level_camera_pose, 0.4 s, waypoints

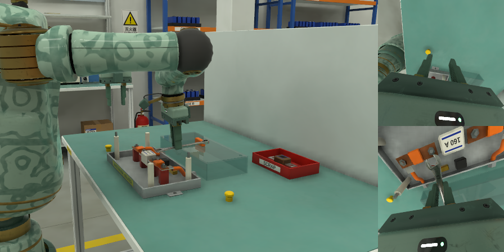R -35 298 1053, 7 100 5, -37 -2 93, 13. L -272 221 1357, 0 100 0, 89 0 46, 42. Base. Camera 392, 0 22 97, 100 0 0
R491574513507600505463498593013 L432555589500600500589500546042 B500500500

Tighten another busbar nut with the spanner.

R491575513508600505463498593000
